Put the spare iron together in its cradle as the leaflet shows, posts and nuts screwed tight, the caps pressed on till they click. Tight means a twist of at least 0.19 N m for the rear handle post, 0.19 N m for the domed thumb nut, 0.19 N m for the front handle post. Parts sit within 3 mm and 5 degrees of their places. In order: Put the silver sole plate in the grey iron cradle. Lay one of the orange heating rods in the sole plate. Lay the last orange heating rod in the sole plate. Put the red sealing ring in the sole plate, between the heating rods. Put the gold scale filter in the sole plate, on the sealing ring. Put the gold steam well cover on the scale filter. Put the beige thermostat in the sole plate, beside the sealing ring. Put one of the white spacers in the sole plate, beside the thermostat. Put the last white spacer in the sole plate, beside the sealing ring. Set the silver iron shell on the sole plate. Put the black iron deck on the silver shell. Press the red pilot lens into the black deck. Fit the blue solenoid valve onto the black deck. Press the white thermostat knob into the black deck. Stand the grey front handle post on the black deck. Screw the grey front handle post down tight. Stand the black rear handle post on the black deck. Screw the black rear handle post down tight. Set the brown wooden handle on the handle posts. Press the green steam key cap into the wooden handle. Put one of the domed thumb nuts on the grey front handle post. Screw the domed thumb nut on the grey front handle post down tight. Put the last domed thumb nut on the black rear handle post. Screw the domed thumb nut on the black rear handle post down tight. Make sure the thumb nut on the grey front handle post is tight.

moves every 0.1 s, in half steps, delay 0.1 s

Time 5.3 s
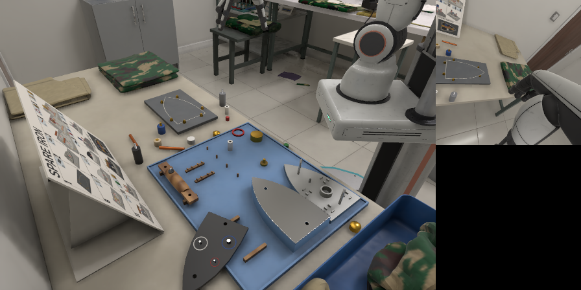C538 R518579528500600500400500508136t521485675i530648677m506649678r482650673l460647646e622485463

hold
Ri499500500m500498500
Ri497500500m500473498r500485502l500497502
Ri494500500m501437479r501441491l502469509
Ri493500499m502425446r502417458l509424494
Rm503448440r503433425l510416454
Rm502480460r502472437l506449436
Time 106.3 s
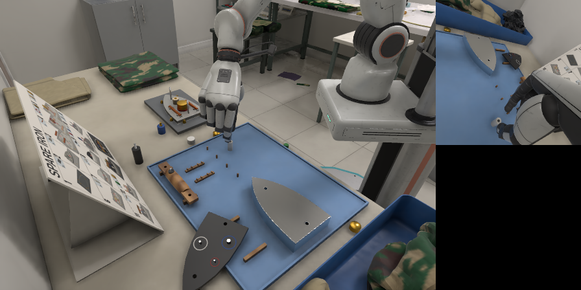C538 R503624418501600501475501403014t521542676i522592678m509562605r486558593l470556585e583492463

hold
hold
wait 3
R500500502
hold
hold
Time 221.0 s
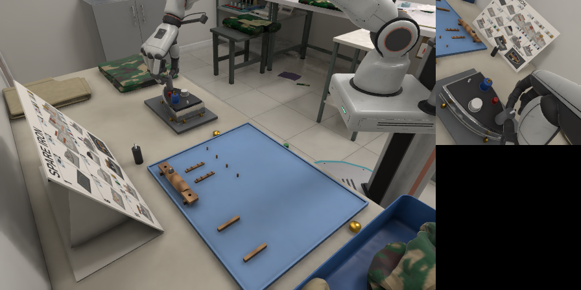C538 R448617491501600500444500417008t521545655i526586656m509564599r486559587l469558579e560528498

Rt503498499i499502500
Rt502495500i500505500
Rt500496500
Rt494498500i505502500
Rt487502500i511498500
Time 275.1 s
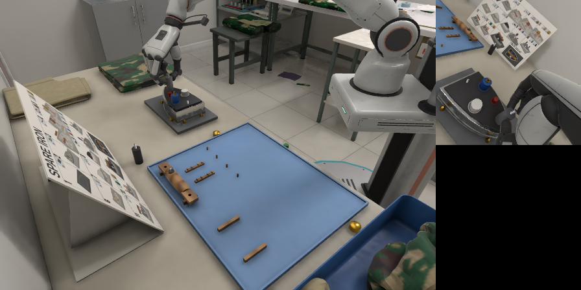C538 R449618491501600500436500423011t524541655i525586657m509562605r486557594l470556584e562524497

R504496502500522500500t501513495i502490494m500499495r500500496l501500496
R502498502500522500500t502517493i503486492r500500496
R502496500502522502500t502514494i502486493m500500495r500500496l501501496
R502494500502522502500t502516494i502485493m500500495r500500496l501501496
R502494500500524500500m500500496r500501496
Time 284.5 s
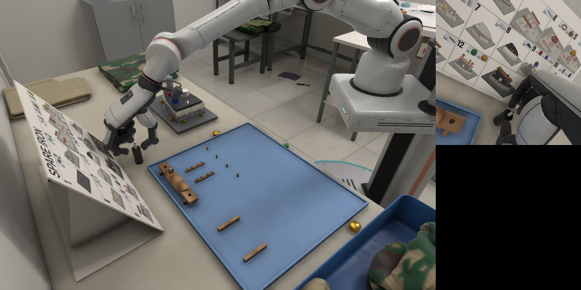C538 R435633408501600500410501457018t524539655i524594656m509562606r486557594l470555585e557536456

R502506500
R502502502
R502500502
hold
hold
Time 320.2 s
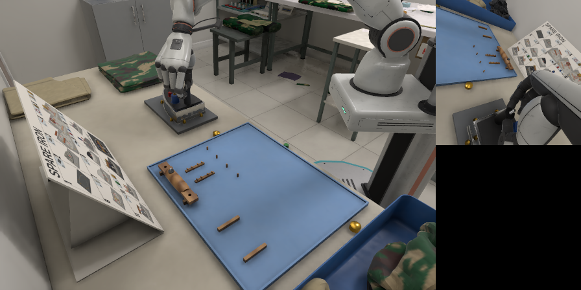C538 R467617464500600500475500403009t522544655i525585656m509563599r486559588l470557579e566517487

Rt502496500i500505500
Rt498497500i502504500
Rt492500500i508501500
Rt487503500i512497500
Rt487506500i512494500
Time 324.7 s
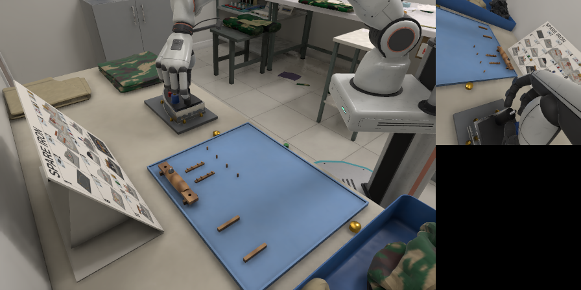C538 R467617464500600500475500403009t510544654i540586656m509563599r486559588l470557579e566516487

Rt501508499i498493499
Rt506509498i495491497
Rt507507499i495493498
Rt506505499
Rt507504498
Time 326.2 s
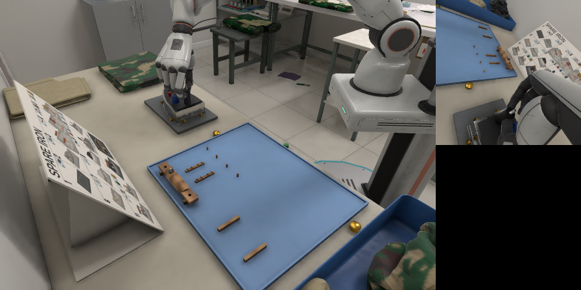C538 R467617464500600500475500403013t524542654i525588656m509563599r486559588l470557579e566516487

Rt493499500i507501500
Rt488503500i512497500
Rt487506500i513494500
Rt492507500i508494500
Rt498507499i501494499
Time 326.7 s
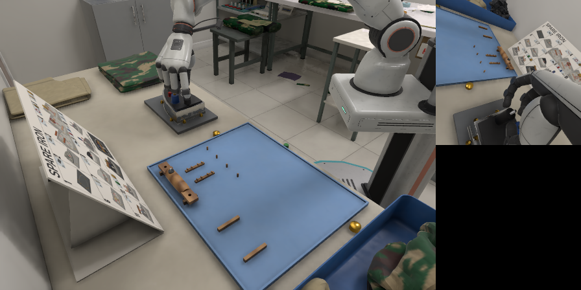C538 R467617464500600500475500403007t509546654i541585656m509563599r486559588l470557579e566516487

Rt504508499i496492498
Rt506509498i495492497
Rt507505499
Ri496495498
Rt507504498i495496497
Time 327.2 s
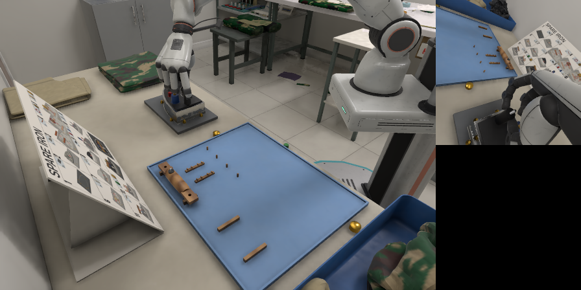C538 R467617464500600500475500403001t511550655i538581656m509563599r486559588l470557579e566516487

Rt508504498i494496497
Rt510504498i494496497
Rt510504497i494496497
Rt510505497i495495497
Rt509506497i496495497
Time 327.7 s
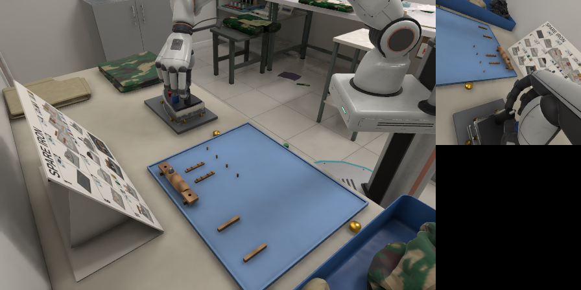C538 R467617464500600500475500403007t519545655i529585656m509563599r486559588l470557579e566517487

Ri497494497
Rt503499500i498502500
Rt502496500i500505500
Rt501496500i501505500
Rt496498500i505503500
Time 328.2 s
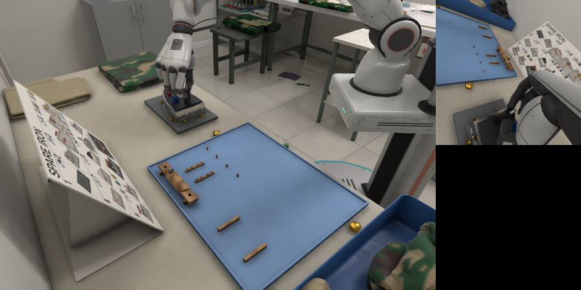C538 R467617464500600500475500403014t524541655i526589656m509563599r486559588l470557579e566516487

Rt489501500i509499500
Rt486505500i512495500
Rt488506500i510494500
Rt496506499i504494499
Rt502508498i498493498
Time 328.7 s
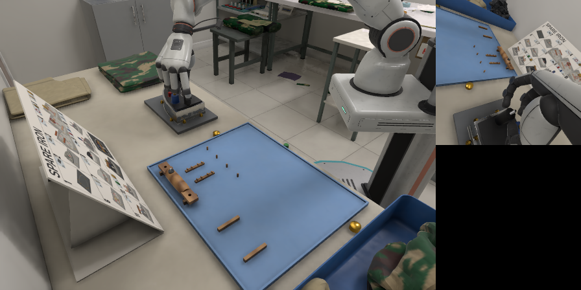C538 R467617464500600500475500403006t508547655i541584656m509563599r486559588l470557579e566516487

Rt506509498i495491497
Rt507506499
Ri496495498
Rt507504498
Rt508504498i495496497
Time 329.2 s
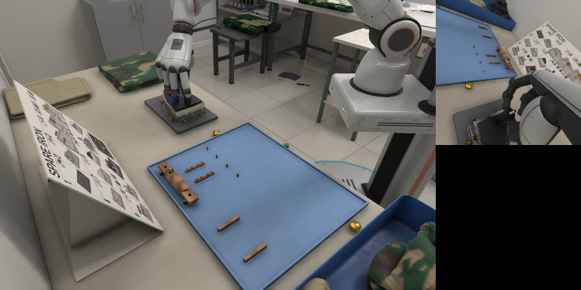C538 R467617464500600500475500403002t512549655i537581656m509563599r486559588l470557579e566516487

Rt509504498i494496497
Rt510504497i494496497
Rt510505497i494496497
Rt510506497i495495497
Ri496495497
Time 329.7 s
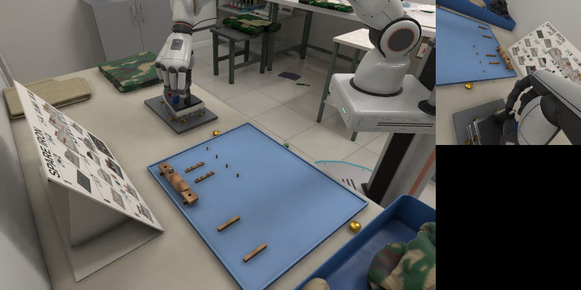C538 R467617464500600500475500403008t520545655i528585656m509563599r486559588l470557579e566517487

Rt504499500i498501500
Rt502497499i499504500
Rt501495499i500505500
Rt498497500i503503500
Rt492500500i508500500
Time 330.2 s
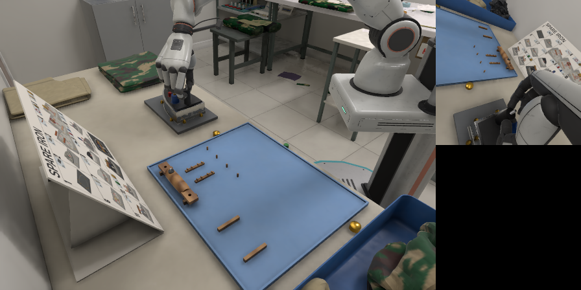C538 R467617464500600500475500403015t523540654i526590656m509563599r486559588l470557579e566516487

Rt487504500i512497500
Rt487506500i512495500
Rt493506500i507494500
Rt500507500i500493499
Rt505509499i495491498
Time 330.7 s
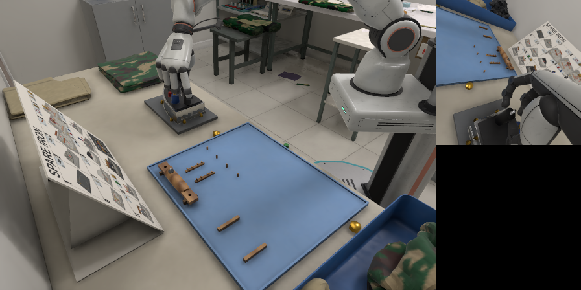C538 R467617464500600500475500403004t509548654i540583656m509563599r486559588l470557579e566516487

Rt506509498i495492497
Rt506505499i496495498
R502500500t507504498
Rt508504498i495496497
Rt509504497i495496497
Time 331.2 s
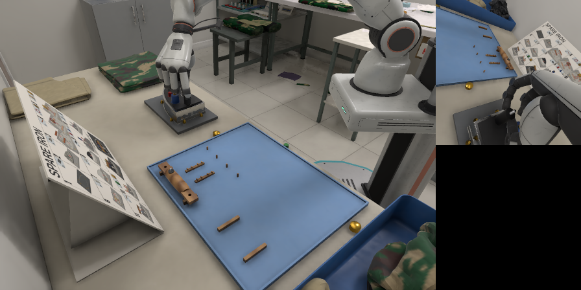C538 R467617464500600500475500403003t512549655i536582656m509563599r486559588l470557579e566516487

Rt509504497i494496497
Rt510505497i494496497
Rt509506497i494496497
Rt509507497i496495497
hold
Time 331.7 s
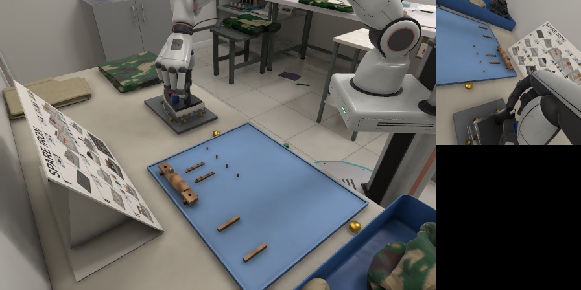C538 R467618464500600500475500403008t521545654i527585656m509563599r486559588l470557579e566517487

R504498500t503498500i499503500
Rt502495500i500505500
Rt500496500i501505500
Rt494498500i505502500
Rt489502500i511498500
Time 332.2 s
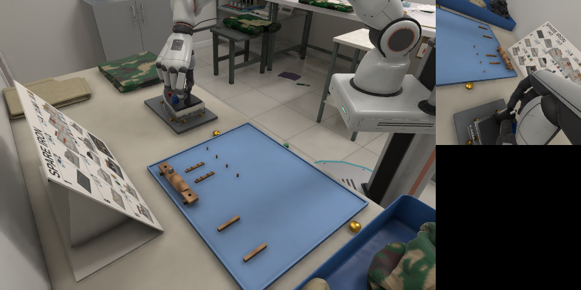C538 R467618464500600500475500403015t522541655i528590656m509563599r486559588l470557579e566516487

Rt487505500i513495500
Rt490506500i509494500
Rt497507499i502494499
Rt503508498i497492498
Rt506509498i495491498
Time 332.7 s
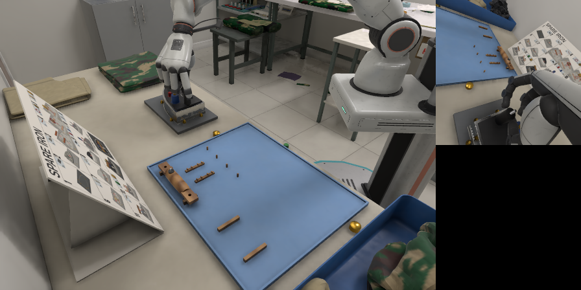C538 R467618464500600500475500403002t510549654i539581655m509563599r486559588l470557579e566516487

Rt506506499i496494498
Rt506505499i496495498
Rt507504498i495496497
Rt508504498i494496497
Rt509504498i494496497
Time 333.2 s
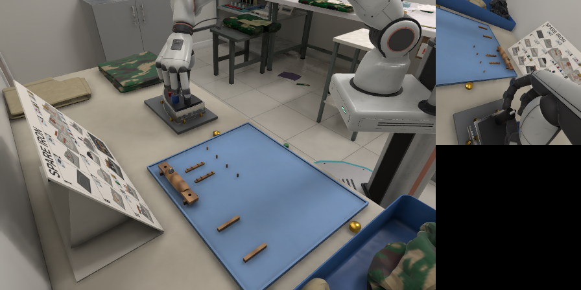C538 R467617464500600500475500403004t513548655i535583656m509563599r486559588l470557579e566516487

Rt510505497i495496497
Rt510505497i495495497
Rt509506497i495495497
Rt508507497
Rt503499500i498502500
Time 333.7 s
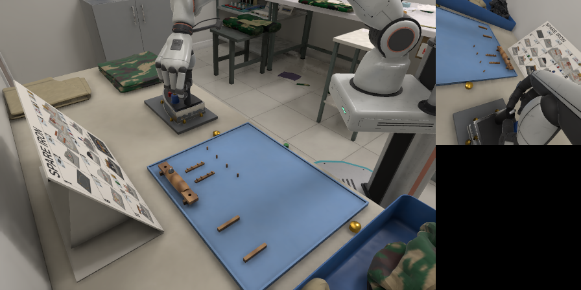C538 R467617464500600500475500403008t522545655i526585656m509563599r486559588l470557579e566517488

Rt502496500i500504500
Rt501495500i500505500
Rt497497500i504503500
Rt491500500i509500500
Rt487504500i513496500
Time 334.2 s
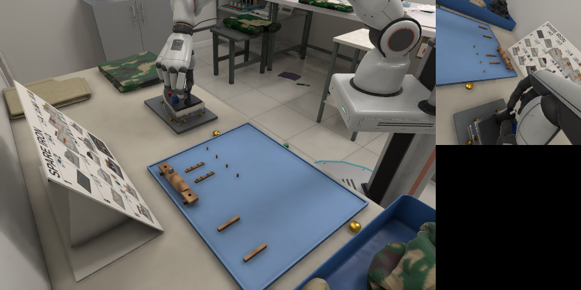C538 R467618464500600500475500403015t520540655i530590656m509563599r486559588l470557579e566516487

Rt487506500i511494500
Rt494507499i505494499
Rt501508499i499493499
Rt506509498i495492498
Rt507507499i495493498
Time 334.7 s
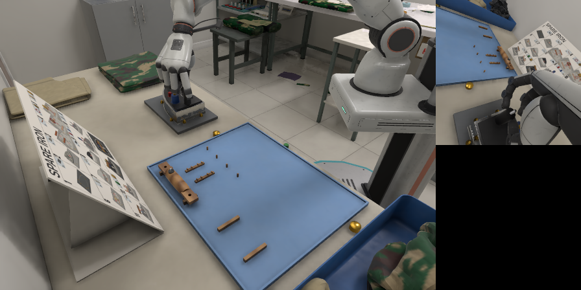C538 R467618464500600500475500403001t510550654i539581656m509563599r486559588l470557579e566516487

Rt506505499
Rt507504498i496495497
Rt507504498i495496497
Rt508504498i494496497
Rt509504497i494496497
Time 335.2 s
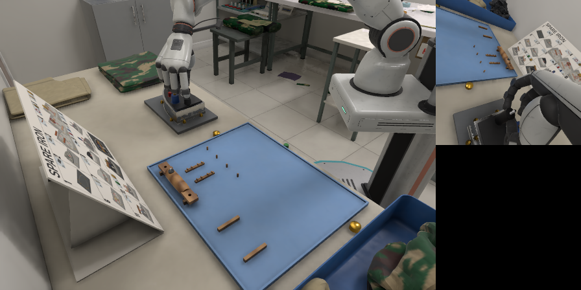C538 R467617464500600500475500403004t514548655i534583656m509563599r486559588l470557579e566516487

Rt510505497i495495497
Rt510506497i495495497
Rt508507497i496495497
Rt504499500i497501500
Rt502497500i499503500
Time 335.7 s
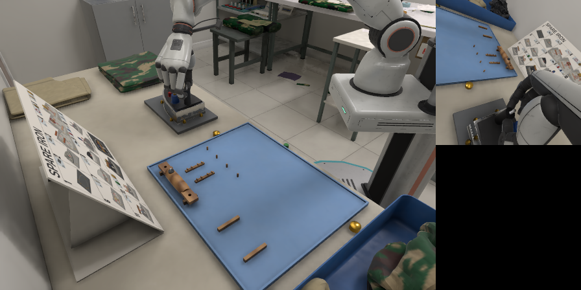C538 R467618464500600500475500403009t522545655i525586656m509563599r486559588l470557579e566517488

Rt502495500i500505500
Rt499497499i502504499
Rt494499500i507501500
Rt488503500i512497500
Rt487506500i513494500
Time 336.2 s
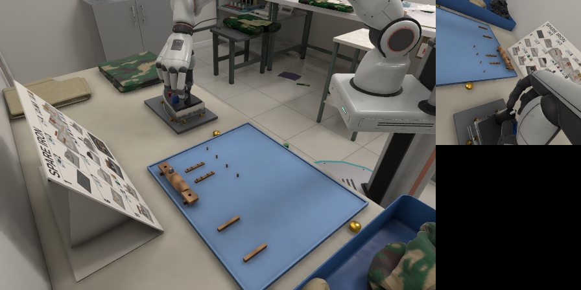C538 R467618464500600500475500403014t517541655i533589656m509563599r486559588l470557579e566516487

Rt491506500i508494500
Rt498507499i501494499
Rt504508499i496492498
Rt506509498i494492497
Rt506505499
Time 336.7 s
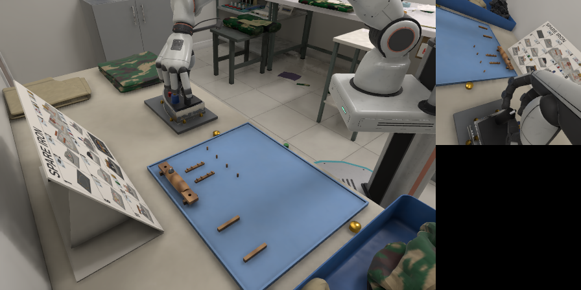C538 R467617464500600500475500403000t510550654i538581656m509563599r486559588l470557579e566516487

Rt506504499i496495498
Rt508504498i496496497
Rt508504498i495496497
Rt509504497i494496497
Rt510505497i494496497
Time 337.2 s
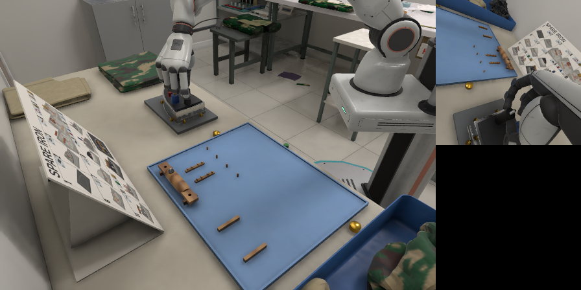C538 R467617464500600500475500403005t515547655i533584656m509563599r486559588l470557579e566517487

Rt510505497i495495497
Rt509506497i496495497
Rt507507497i497494497
Rt503499500i498502500
Rt501496500i499505500
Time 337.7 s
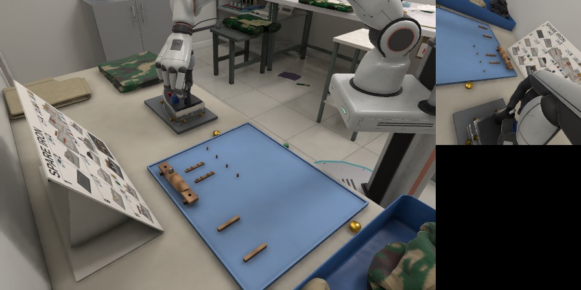C538 R467618464500600500475500403009t523544655i525586656m509563599r486559588l470557579e566517488

Rt500495500i501505500
Rt496497500i505503500
Rt490501500i510499500
Rt487505500i513495500
Rt488506500i510494500
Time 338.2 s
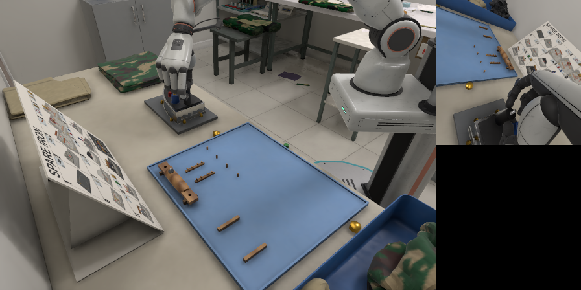C538 R467618464500600500475500403012t514542655i536588656m509563599r486559588l470557579e566516487

Rt496507499i504494499
Rt502508498i498493498
Rt506509498i495491497
Rt506506499
Rt506505499i496495498
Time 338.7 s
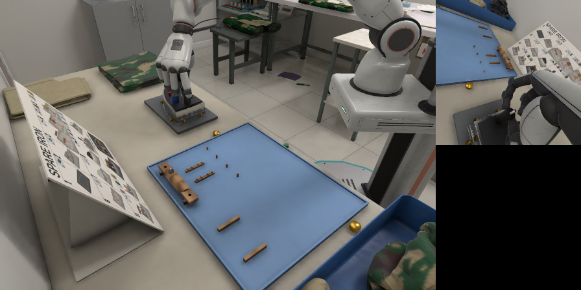C538 R467617464500600500475500403000t510550654i539580655m509563599r486559588l470557579e566516487

Rt507504499i495496498
R502500500t508504498i494496497
Rt509504497i494496497
Rt510504497i495496497
Rt510505497i495495497
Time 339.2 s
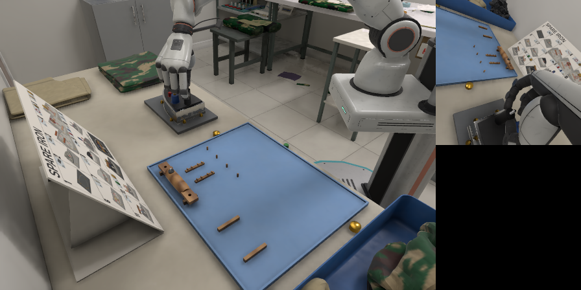C538 R467617464500600500475500403006t517546654i532584656m509563599r486559588l470557579e566517487

Rt509506497i495495497
Rt508507497
Rt504500500i498501500
Rt502497500i499504500
Rt501496500i500505500
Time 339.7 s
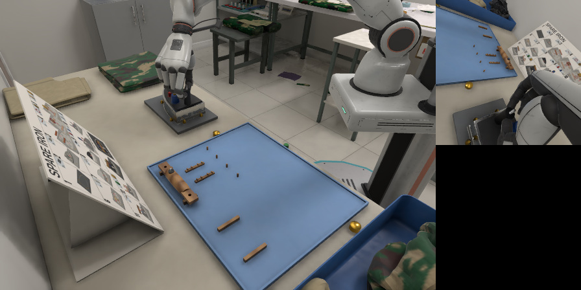C538 R467618464500600500475500403011t523543655i526587656m509563599r486559588l470557579e566517488

Rt498497500i503504500
Rt492500500i508501500
Rt487503500i512497500
Rt487506500i512494500
Rt493506500i507494500
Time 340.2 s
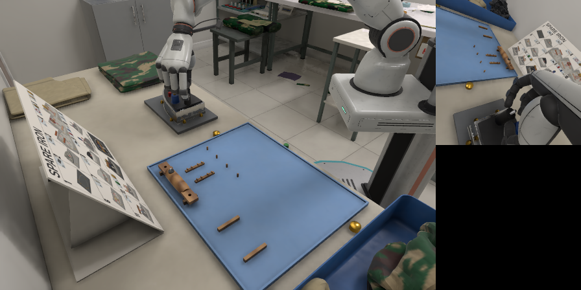C538 R467618464500600500475500403010t511544654i539587656m509563599r486559588l470557579e566517487

Rt500507499i500493499
Rt505509498i495492498
Rt506509498i495492497
Rt506505499i496495498
Rt507504499i496495498
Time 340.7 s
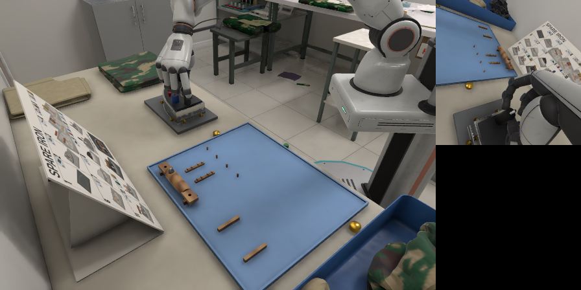C538 R467618464500600500475500403001t511550654i538581656m509563599r486559588l470557579e566517487

Rt508504498i495496497
Rt508504497i494496497
Rt509504497i494496497
Rt510505497i495496497
Rt509506497i495495497
